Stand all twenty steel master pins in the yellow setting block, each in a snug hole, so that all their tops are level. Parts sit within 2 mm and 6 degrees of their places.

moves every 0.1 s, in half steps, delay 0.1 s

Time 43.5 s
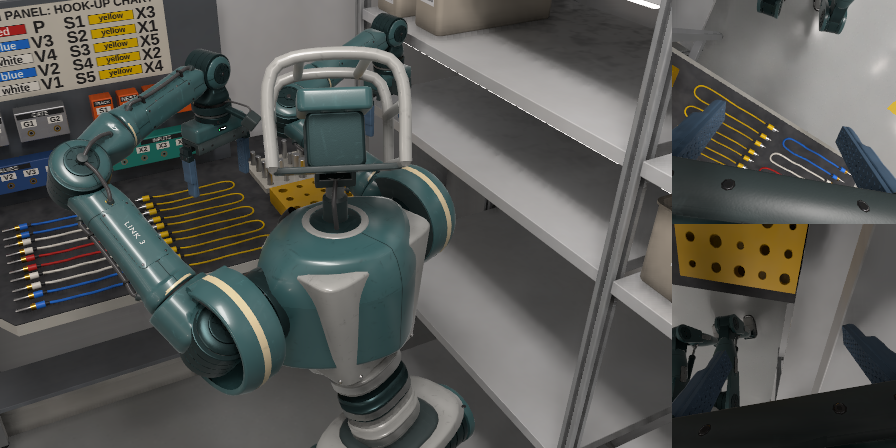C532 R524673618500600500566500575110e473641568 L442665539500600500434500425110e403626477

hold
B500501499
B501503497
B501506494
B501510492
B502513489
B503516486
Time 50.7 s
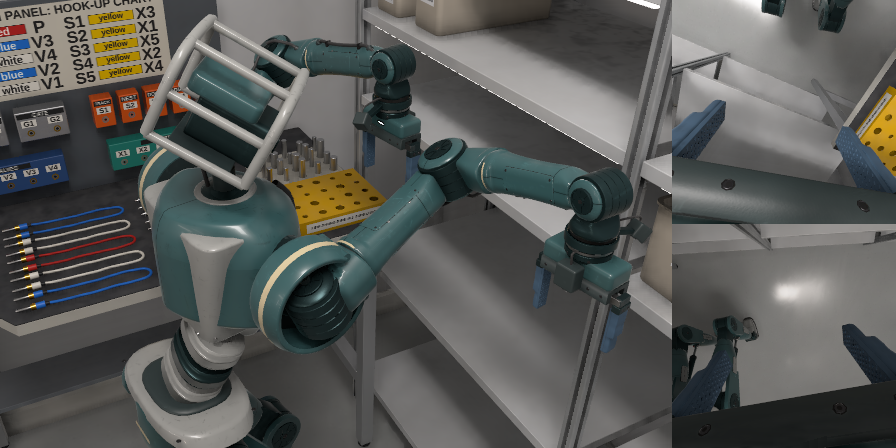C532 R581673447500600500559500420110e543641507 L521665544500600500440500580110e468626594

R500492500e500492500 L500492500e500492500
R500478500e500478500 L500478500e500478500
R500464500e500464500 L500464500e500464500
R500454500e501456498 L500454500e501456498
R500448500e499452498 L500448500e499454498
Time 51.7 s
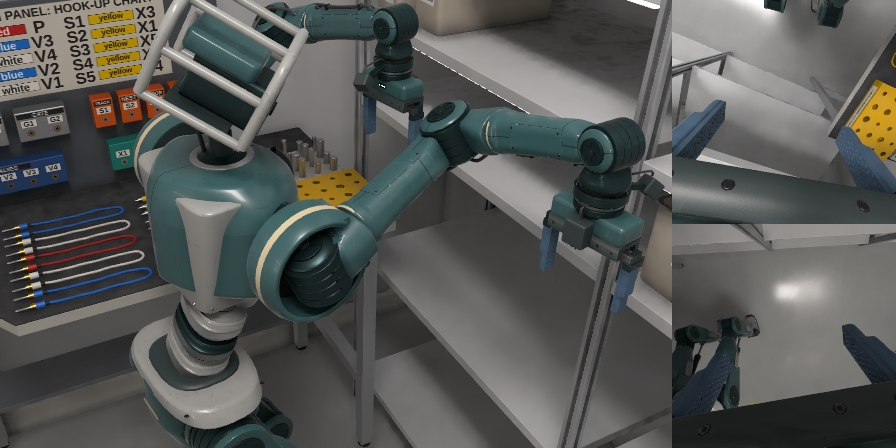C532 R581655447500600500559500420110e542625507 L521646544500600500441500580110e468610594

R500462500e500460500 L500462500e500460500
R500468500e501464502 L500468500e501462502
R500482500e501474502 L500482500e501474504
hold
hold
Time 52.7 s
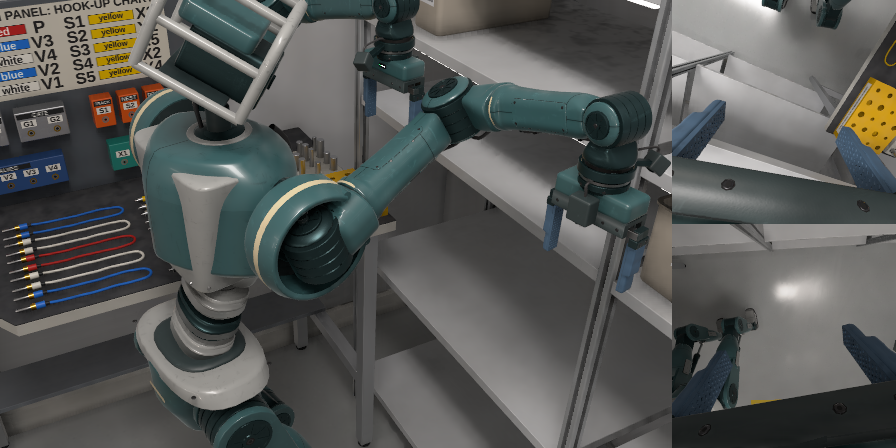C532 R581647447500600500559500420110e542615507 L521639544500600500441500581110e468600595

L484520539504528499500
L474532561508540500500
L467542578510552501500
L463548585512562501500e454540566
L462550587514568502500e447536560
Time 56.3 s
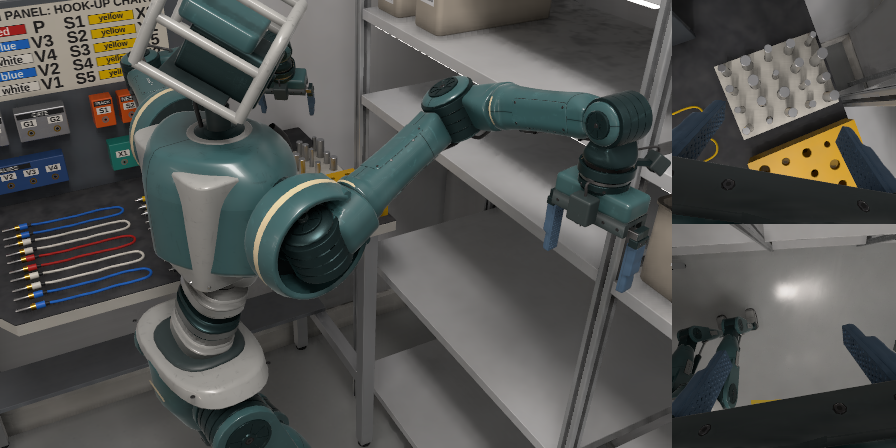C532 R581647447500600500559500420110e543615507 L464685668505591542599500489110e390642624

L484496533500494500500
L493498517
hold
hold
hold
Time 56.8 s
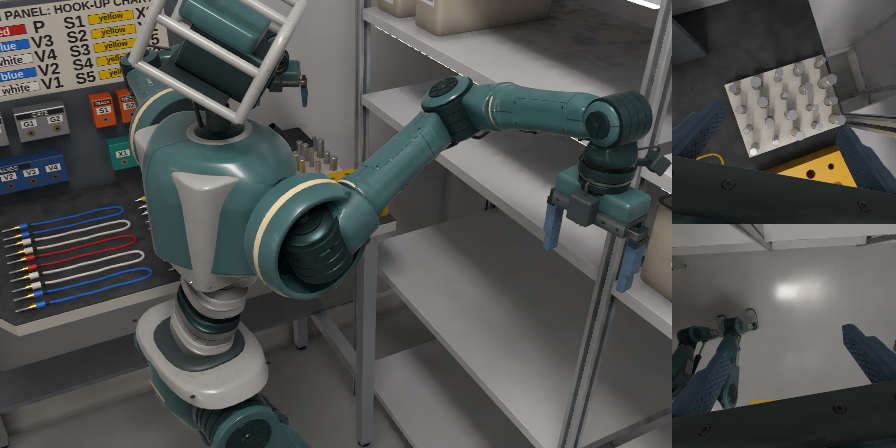C532 R581647447500600500559500420110e543615507 L460684676503591542600500493110e390642624

hold
L507512496500502500460
L515528492500506500460
L527552485500510500460
L535572479500512500460
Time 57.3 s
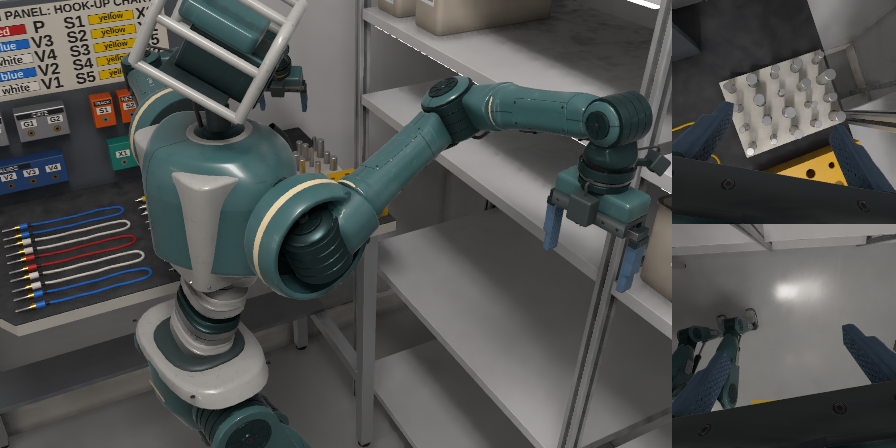C532 R581647447500600500559500420110e543615507 L463688674505591542600500490091e390642624

Re500502500 L540586478500514500460e521506508
L539588480500514500460e524506509
L530580484500514500460e522510509
L520570487500512500500
L510550495501510498500
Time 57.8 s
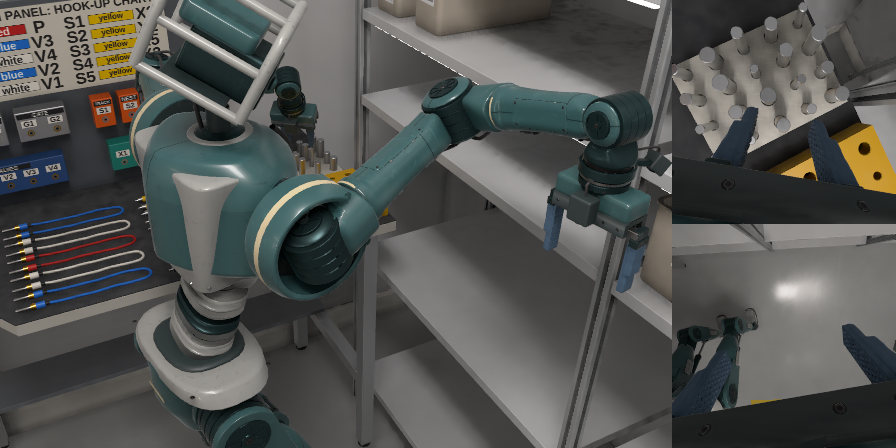C532 R581647447500600500559500420110e543615507 L472710669509591541597500478046e396645626

L505532497501508498500
L500514500
L500504500500502500500
hold
hold
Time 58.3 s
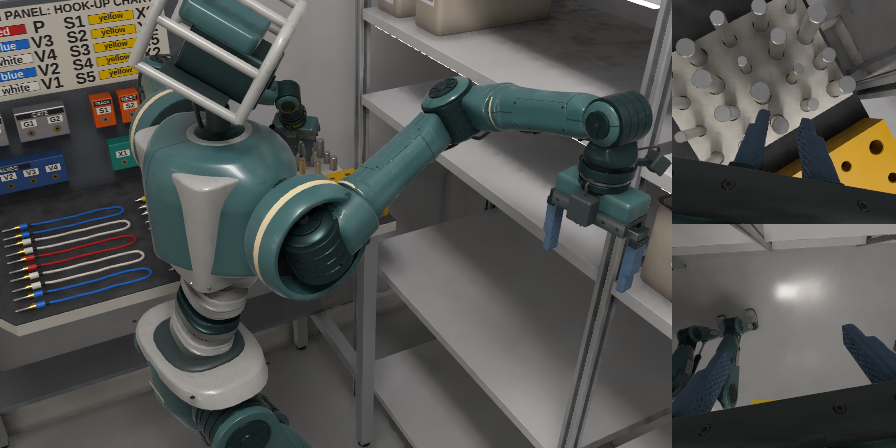C532 R581647447500600500559500420110e543615507 L473716669512591541596500473029e397646626

L499516502
L499532502
L498538499
L500530500
L500518500
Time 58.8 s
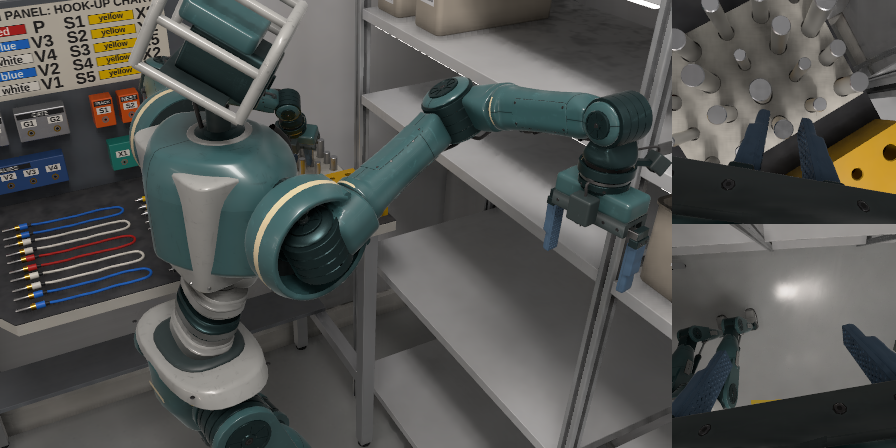C532 R581647447500600500559500420110e543615507 L473723669511591541596500473029e398648627

hold
hold
L500500500500500500471
hold
hold
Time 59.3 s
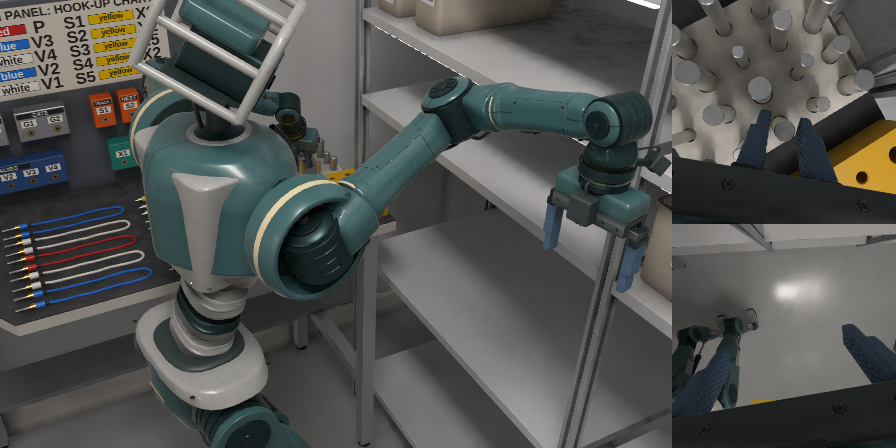C532 R581647447500600500559500420110e543615507 L473724669512591541596500473022e399648627

hold
hold
hold
L501484498
L499464498
L499436498
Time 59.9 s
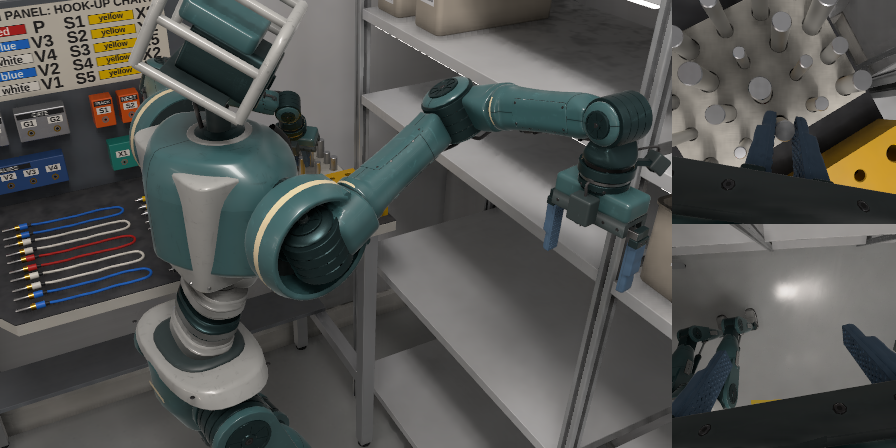C532 R581647447500600500559500420110e543615507 L473722669512591541596500473017e399648627

L502420492
L517444463
L532482432
L539508424e528496510
L537520431e534498512
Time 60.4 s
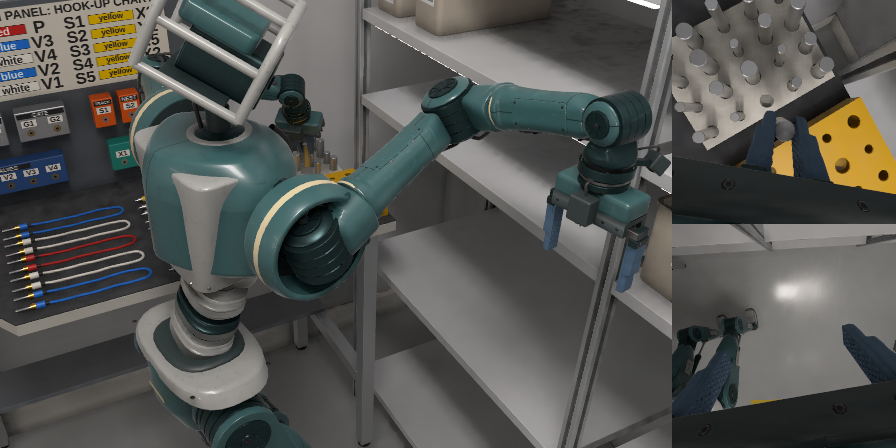C532 R581647447500600500559500420110e543615507 L478710659512590541596500473017e397646626

L525518451e527500508
L513512468
L506504485
hold
hold
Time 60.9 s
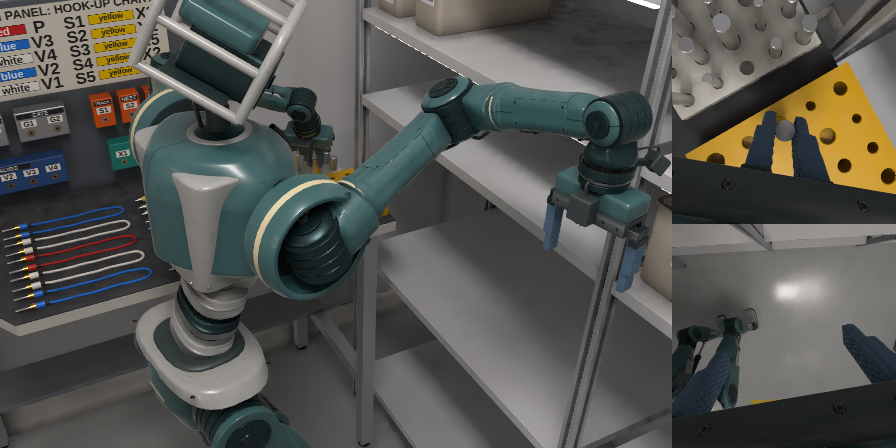C532 R581647447500600500559500420110e543615507 L483713649512591541596500473017e403646628

L500504500
L502510499
L502510499
L500508500
L500508500
L500512500
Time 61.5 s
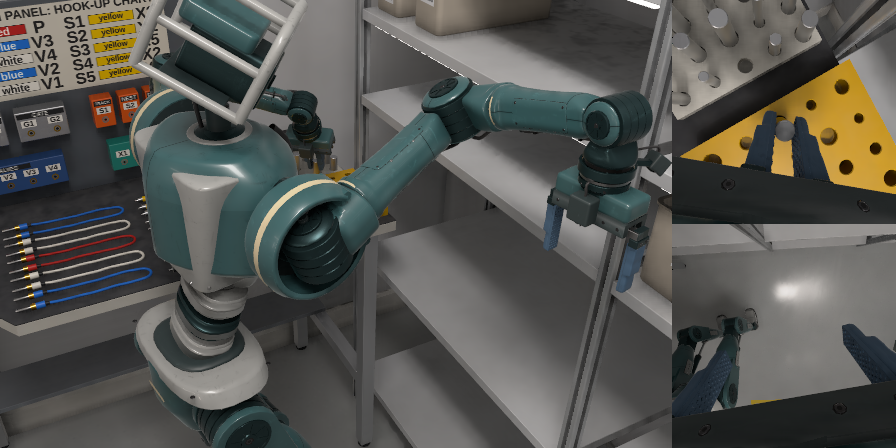C532 R581647447500600500559500420110e543615507 L483715649512591541596500473017e404646628

L500522500
L500530500
L500528500
L501522498500500500514
L501512498500500500512
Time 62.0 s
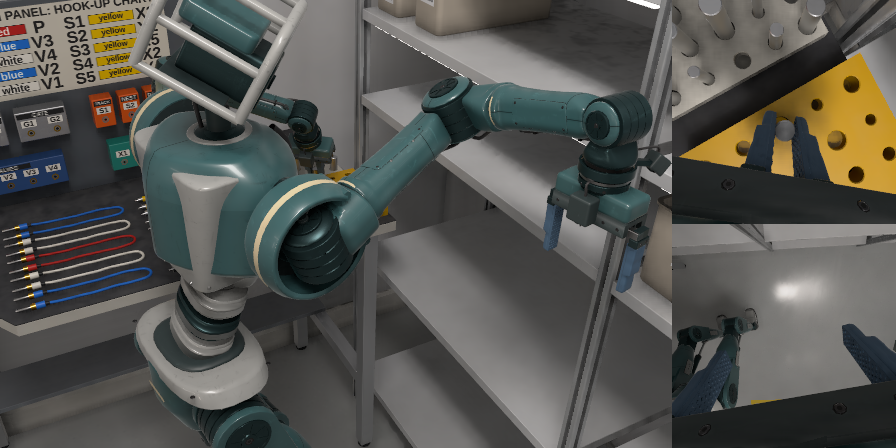C532 R581647447500600500559500420110e543615507 L483722649512591541596500473017e405648628

hold
hold
hold
hold
L498488501
L498472508
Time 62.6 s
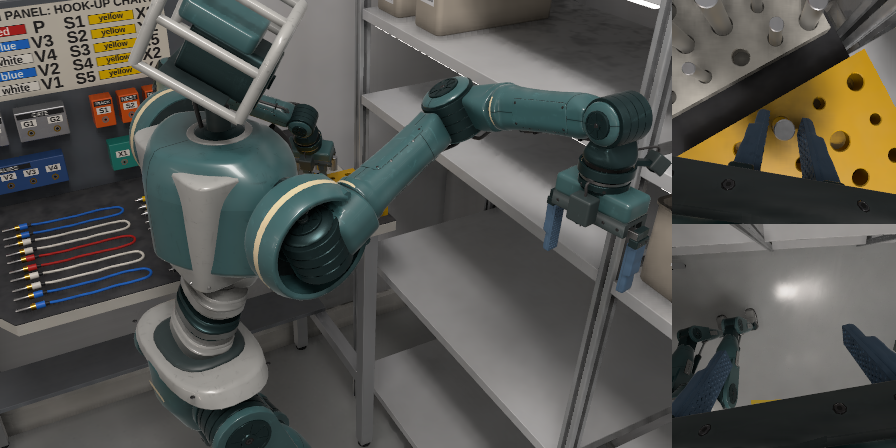C532 R581647447500600500559500420110e543615507 L483723649512591541596500473029e406648628

L500456527
L504450551500500500503
L504464574
L502484588
L504502595
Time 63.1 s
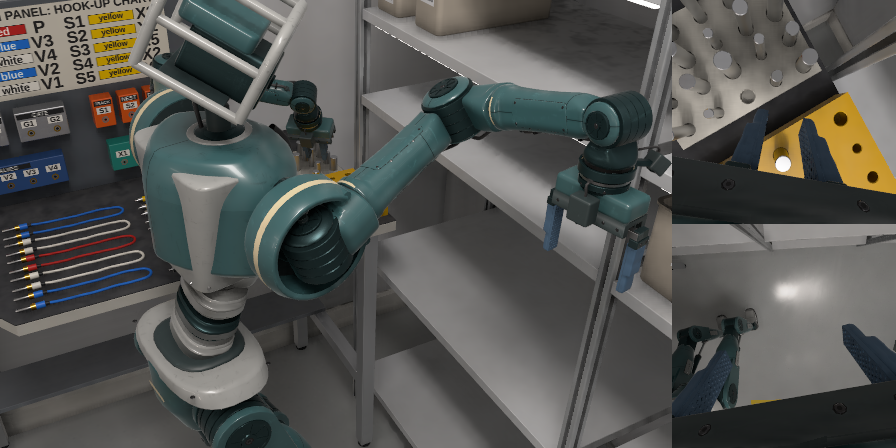C532 R581647447500600500559500420110e543615507 L483713662512591541596500473032e404646628

L507508598e535498508
L506512600
L507510598
L505512585
L503510568
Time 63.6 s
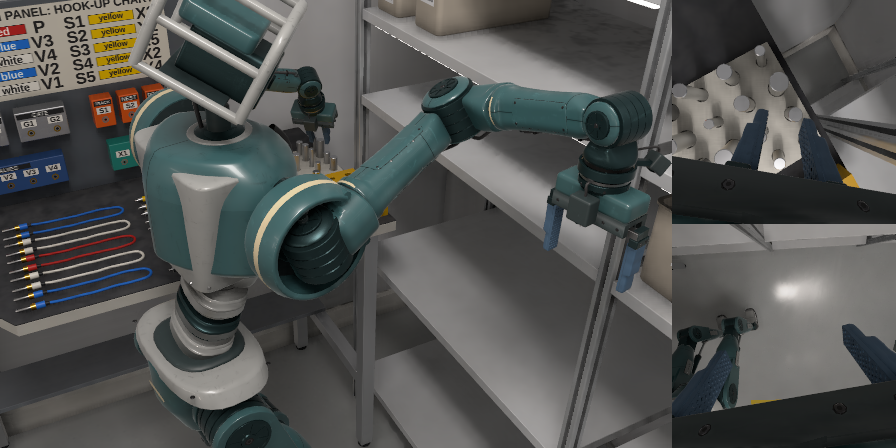C532 R581647447500600500559500420110e543615507 L484715688512591540596500473032e413647630

L503506549
L502504530
L500504515
hold
hold
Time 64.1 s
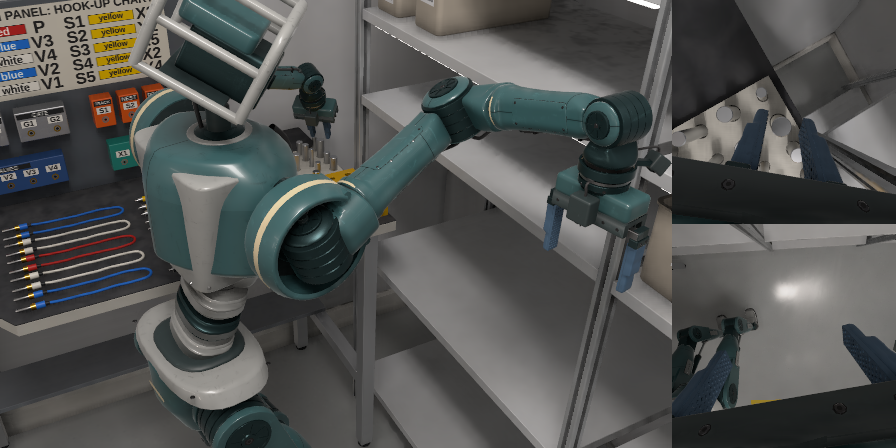C532 R581647447500600500559500420110e543615507 L485717698512591540596500473032e421649630

hold
L500516500
L500532500
L500536500
L501530498
L501518498
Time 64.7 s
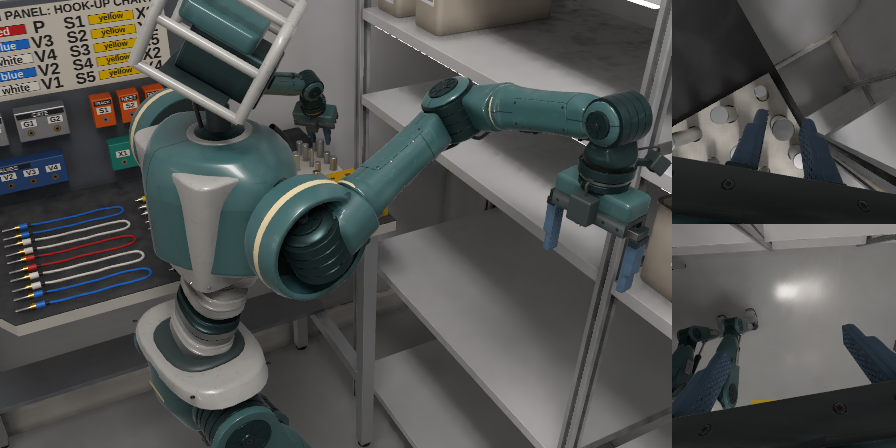C532 R581647447500600500559500420110e543615507 L485722698512591541596500473032e422651630

hold
hold
L500498500500500500468
L500500500
hold
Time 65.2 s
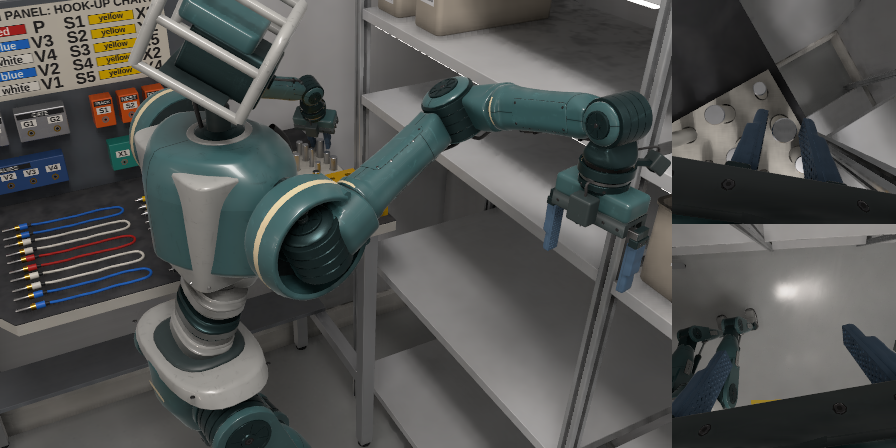C532 R581647447500600500559500420110e543615507 L485724698512591541596500473030e423652630

hold
hold
hold
L502484501
L502464501
L500434500e487468502
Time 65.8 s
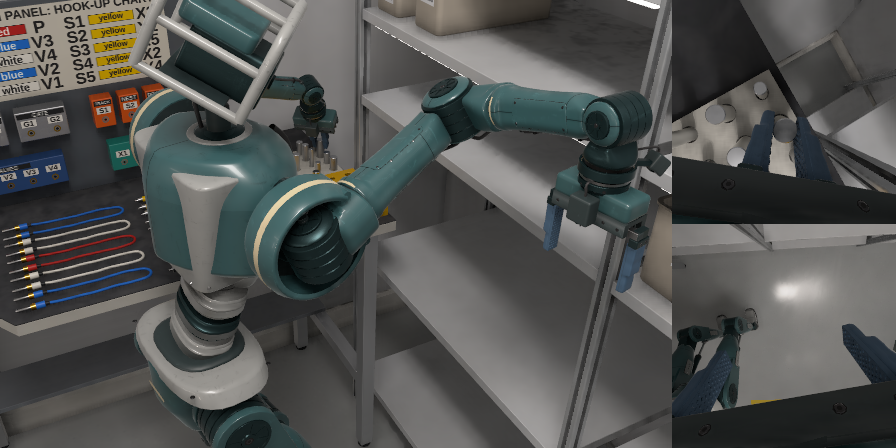C532 R581647447500600500559500420110e543615507 L485723698512591541596500473020e423652630

L501416490e479460502
L506432458
L514464425
L515490404
L516504396
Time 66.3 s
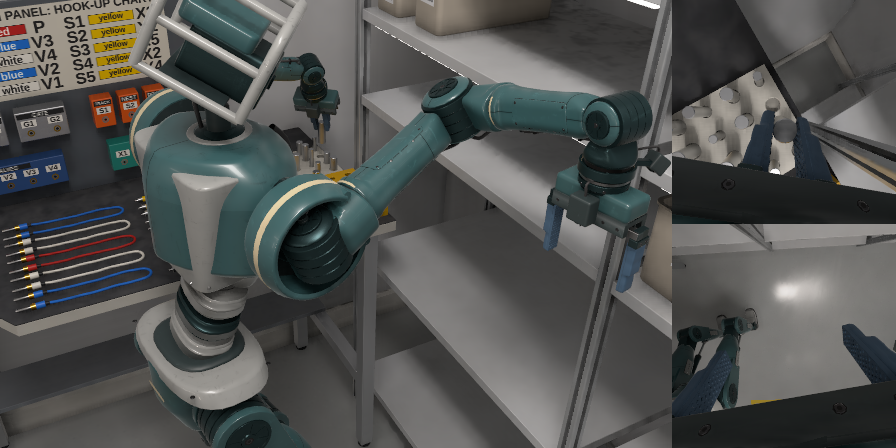C532 R581647447500600500559500420110e543615507 L486708689512591541596500473020e416644630

L516508394
L519510393
L518510395e504496499
L518512395e510492501
L516510394
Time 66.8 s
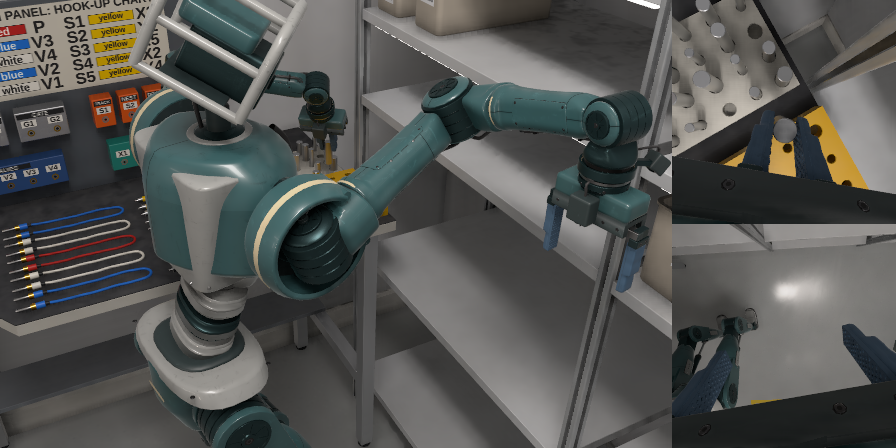C532 R581647447500600500559500420110e543615507 L491709661512590541596500473020e411644630

L515510392
L517510392
L517512397
L517510407
L512506422
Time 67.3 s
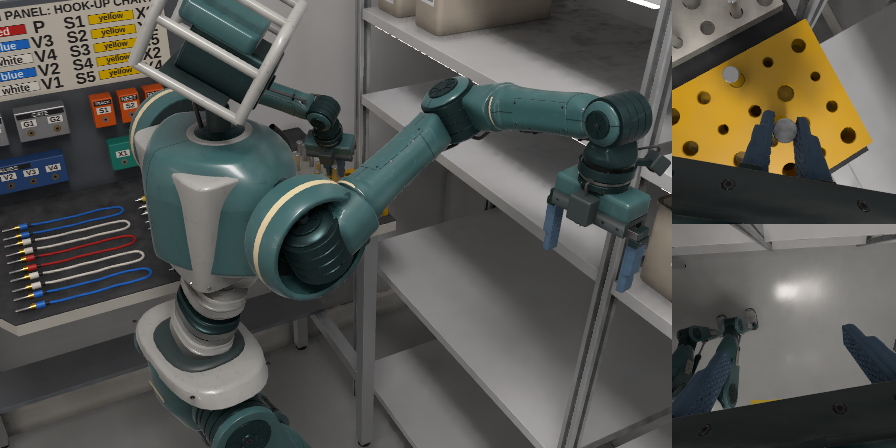C532 R581647447500600500559500420110e543615507 L496712632512590541596500473020e419645630

L508504444
L506504464
L503502482
hold
hold
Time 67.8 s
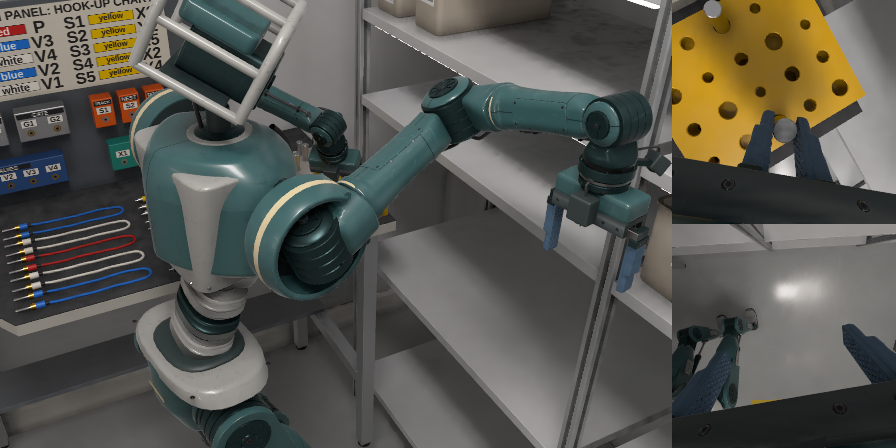C532 R581647447500600500559500420110e543615507 L498714618512591541596500473020e427646630

hold
L500502500
L498506499
L498508499
L499510502
L500510500
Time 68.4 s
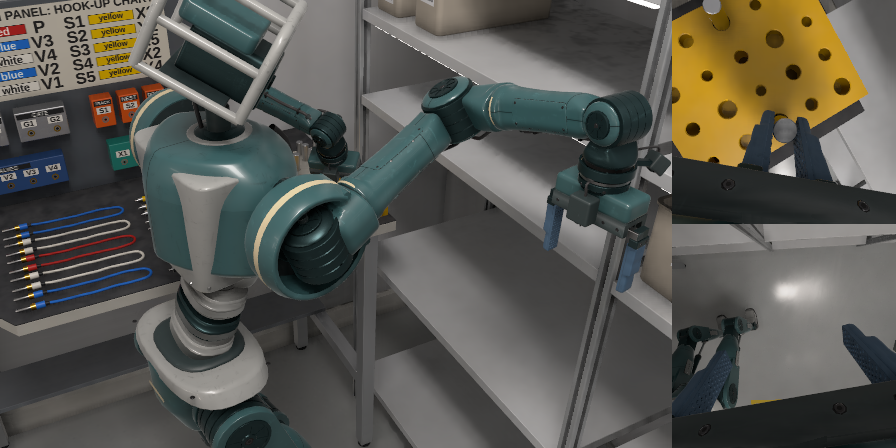C532 R581647447500600500559500420110e543615507 L498715618512591541596500473020e427647630

L500512500
L501520498
L501528498e506506500
L501530498e506506500
L501526498500500500515
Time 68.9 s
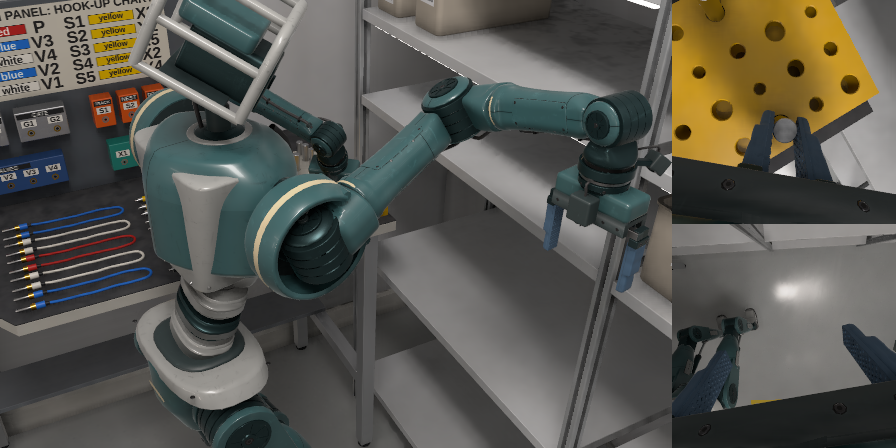C532 R581647447500600500559500419110e543615507 L498721618512591541596500473020e428648630

L501514498500500500512
hold
hold
hold
hold
L499484502
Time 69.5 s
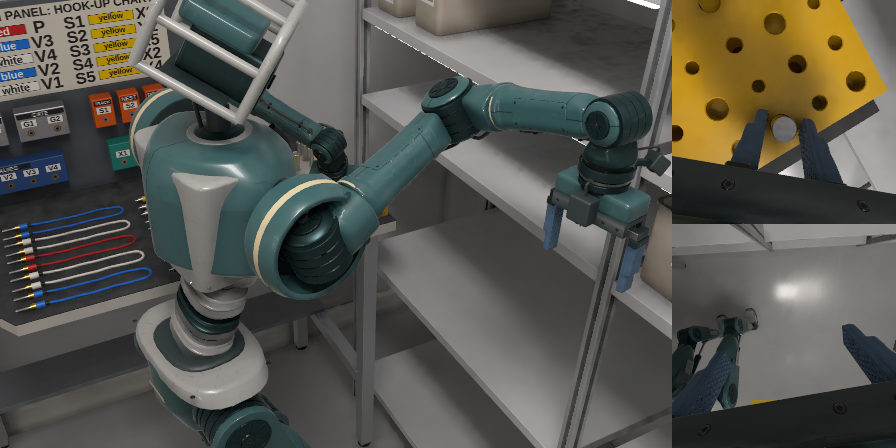C532 R581647447500600500559500420110e543615507 L498723618512591541596500473032e429650630

L497466503
L495442509
L494428521500500500491
L487444550
L479474579
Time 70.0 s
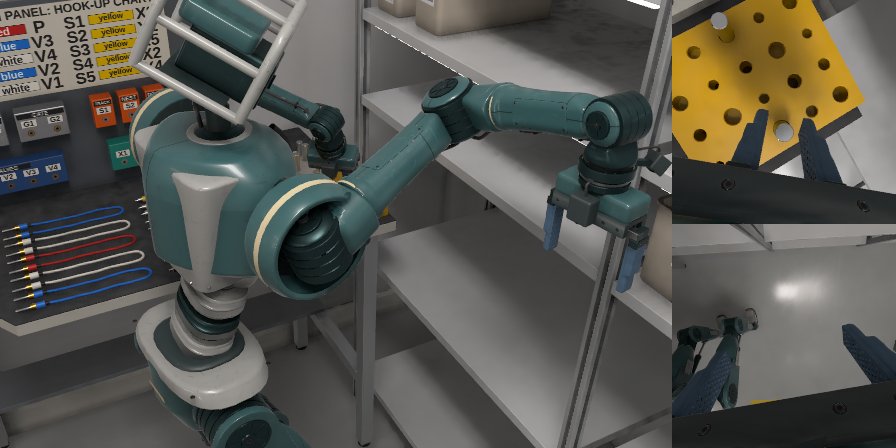C532 R581647447500600500559500420110e543615507 L497710621512590541596500472027e425645630

L475500595
L473512599
L473516599e460502495
L473514599e468496495
L473512599
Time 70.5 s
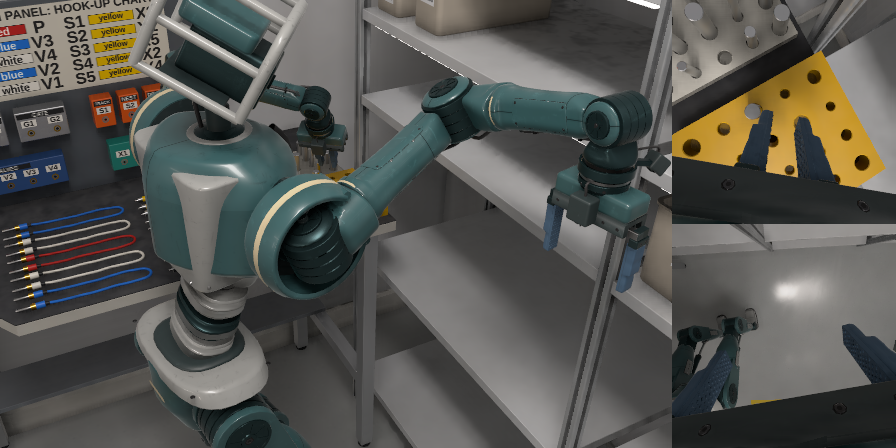C532 R581647447500600500559500420110e543615507 L490711647511591540596500473023e411645629

L472514598
L474516597
L477516595
L477516585
L481512574
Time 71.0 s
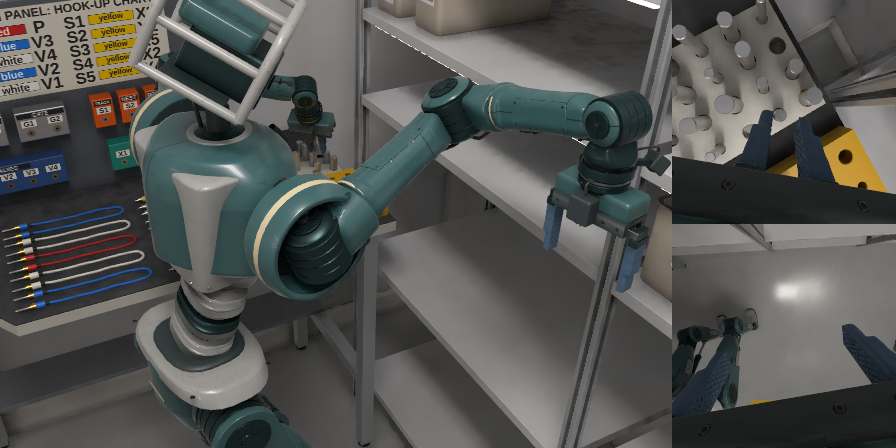C532 R581647447500600500559500420110e543615507 L482715674511591540596500473023e407646629

L487506552
L492504529
L496500513
hold
hold
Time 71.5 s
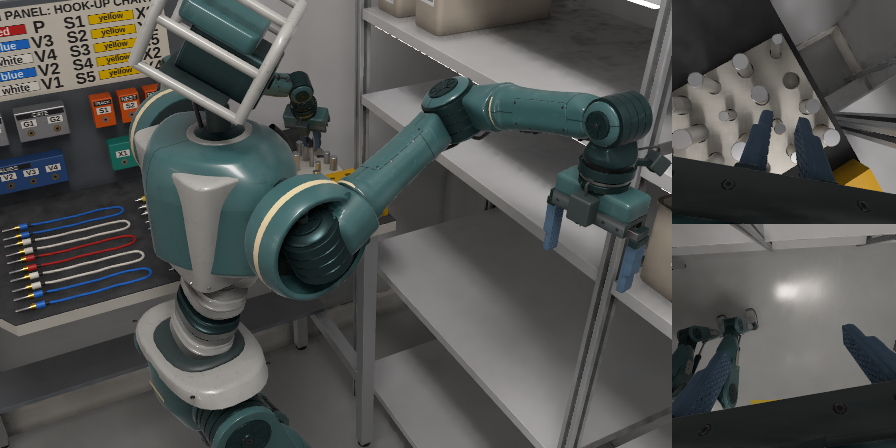C532 R581647447500600500559500420110e543615507 L479717684512591541596500473023e408647629

hold
L497516497
L495530494
L497534497
L501528498
L502518501
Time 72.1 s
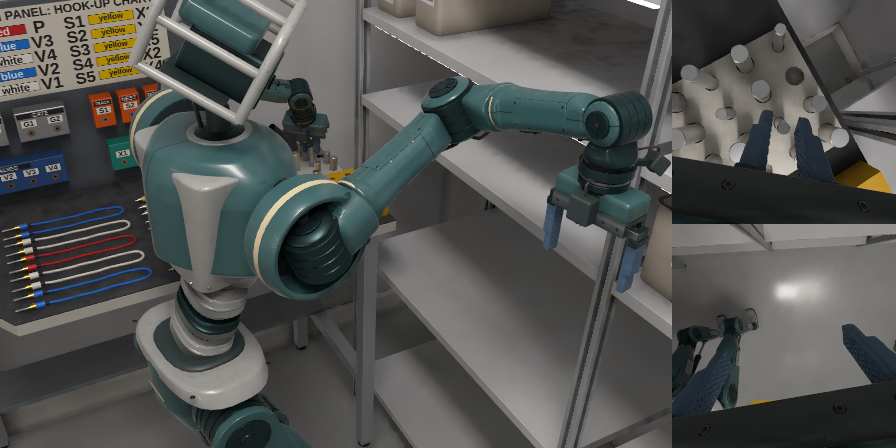C532 R581647447500600500559500420110e543615507 L479722683512591541596500473023e408648629

L500506500
hold
L500498500500500500477
L500500500
hold
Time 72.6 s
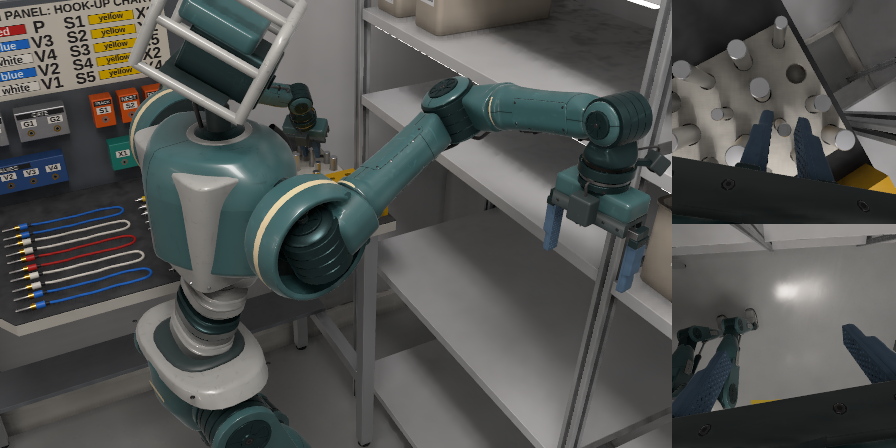C532 R581647447500600500559500420110e543615507 L479724683512591541596500473018e409649629

hold
hold
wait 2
L498486499
L498466499e492484500
L500438500e484478497
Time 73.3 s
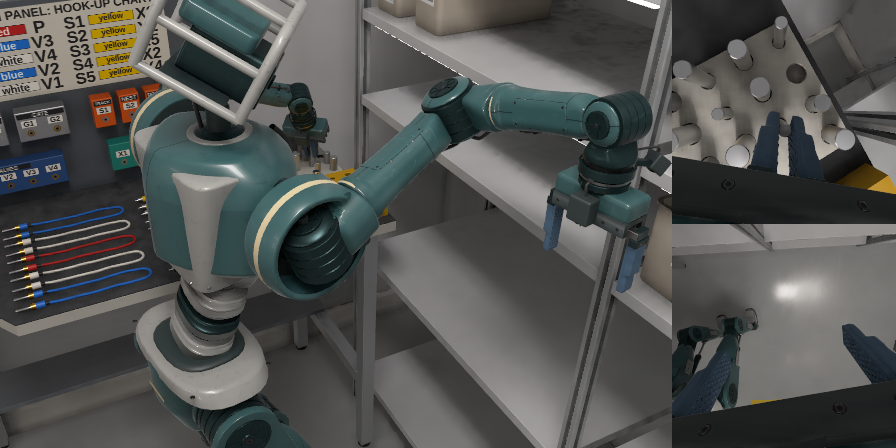C532 R581647447500600500559500420110e543615507 L479723683511591541596500473011e409649629

L504422493e485478500
L526438468e501480498
L550468442
L563496427
L565510421
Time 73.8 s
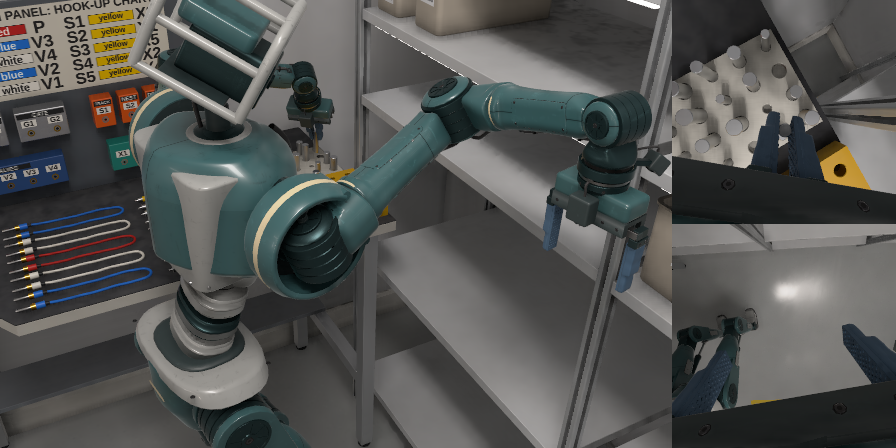C532 R581647447500600500559500420110e543615507 L484708676512591541596500473011e408644629

L567520420
L570520423e562500501
L564518429e560500501
L553514440e551502498
L536510456
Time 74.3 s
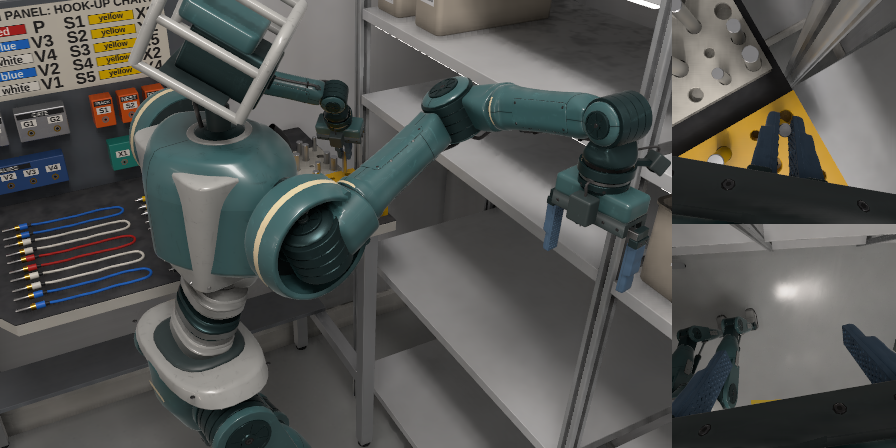C532 R581647447500600500559500420110e543615507 L503712656511590541596500473011e423644630

L520504473
L510500486
hold
L500500500
hold
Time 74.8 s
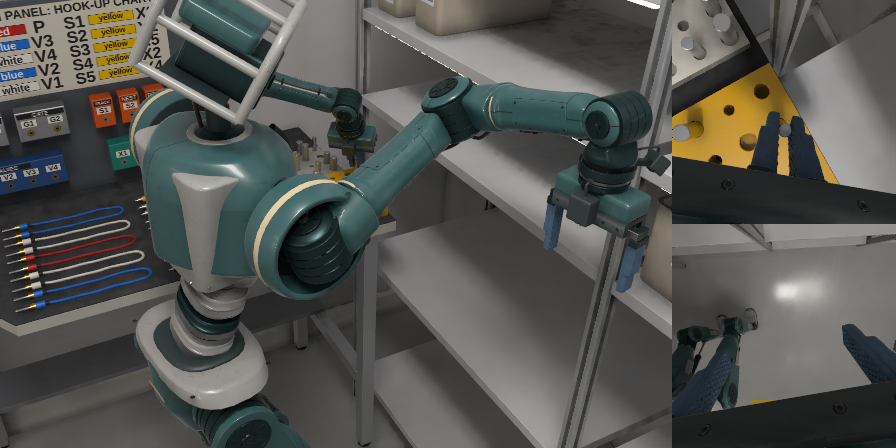C532 R581647447500600500559500420110e543615507 L508714649512591541596500473011e429645630

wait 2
L500502500
L502506501
L502508501
L501508498
L499510498
L498512499
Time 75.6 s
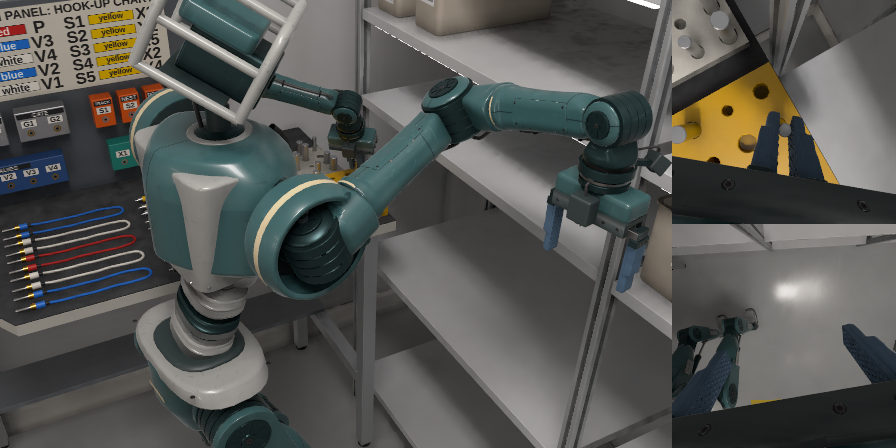C532 R581647447500600500559500420110e543615507 L508715649511591541596500473011e429646630

L498522499
L498532499
L498532499
L498524499500500500514
L498514499500500500512
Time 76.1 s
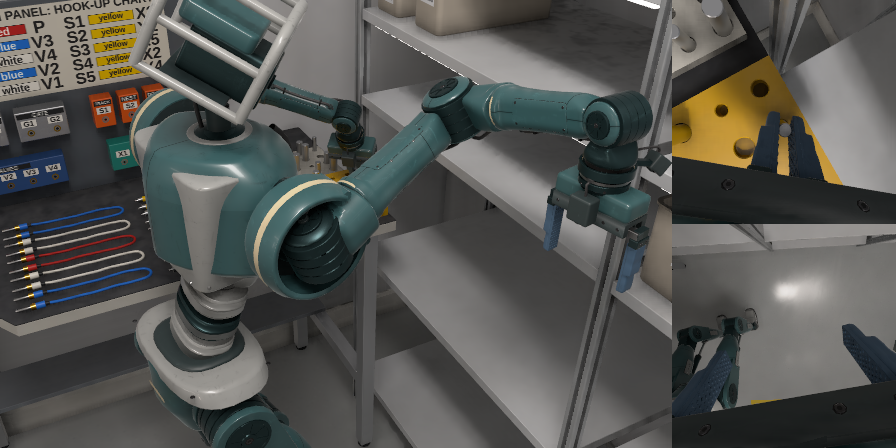C532 R581647447500600500559500420110e543615507 L508722649512590541596500473011e430648630

hold
hold
hold
hold
L500482500
L501462502
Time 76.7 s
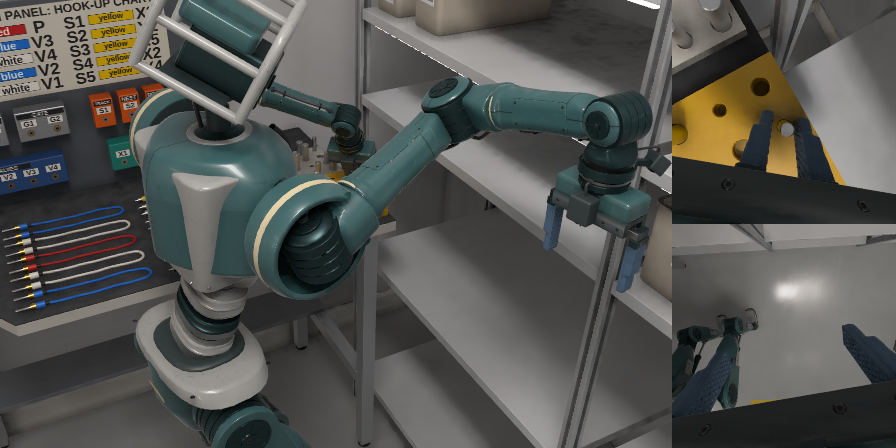C532 R581647447500600500559500420110e543615507 L508723649512590541596500473023e430649629

L498436506
L488422511500500500504
L465436534e458470502
L444466557
L432494568
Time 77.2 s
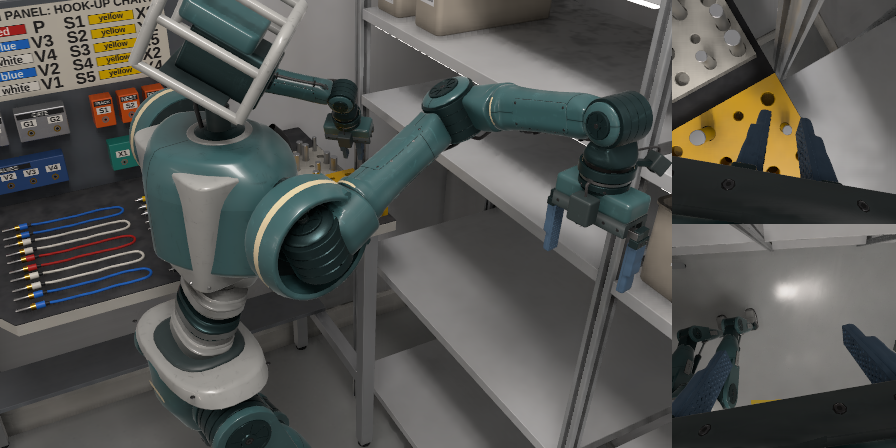C532 R581647447500600500559500420110e543615507 L505708652512590541596500473027e424643630

L429512571
L427522572
L427520572
L427518572
L427518572
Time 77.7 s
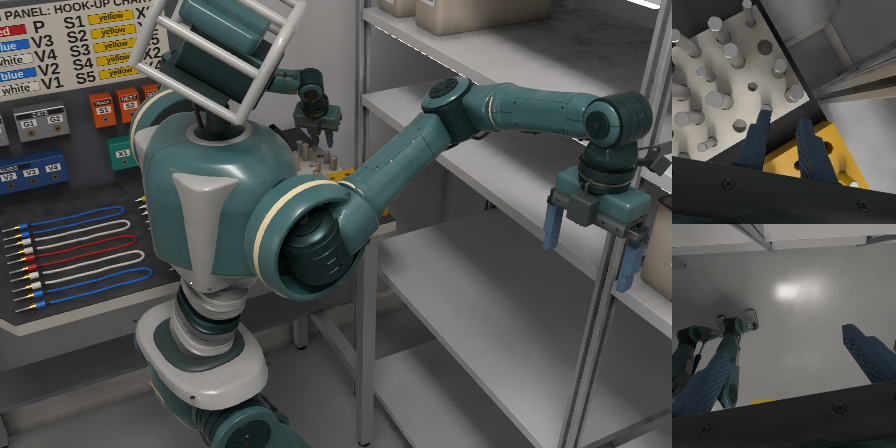C532 R581647447500600500559500420110e543615507 L485710672512590541596499473027e408645629

L426520574e468502495
L429520573
L437516567
L446514555
L462510539
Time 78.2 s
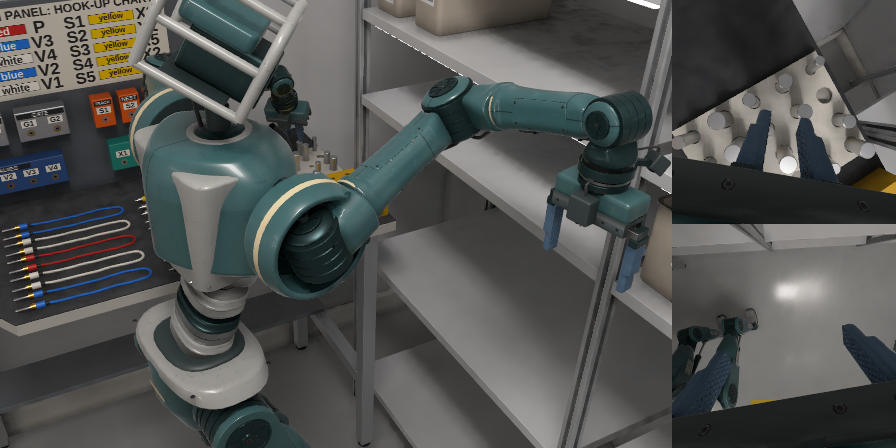C532 R581647447500600500559500420110e543615507 L466715691512591541596499473027e399646627

L476506524
L488502511
hold
hold
hold
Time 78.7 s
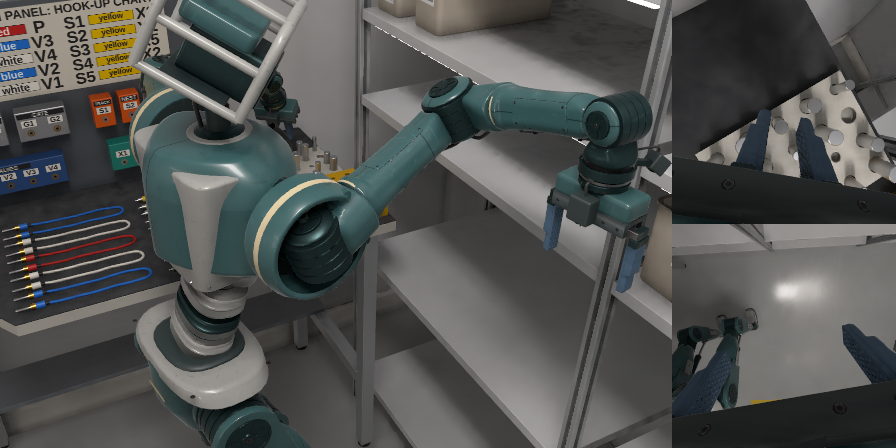C532 R581647447500600500559500420110e543615507 L460717697512590541596499473027e398647627

L500516500
L498532499
L498536499
L498530499
L500516500
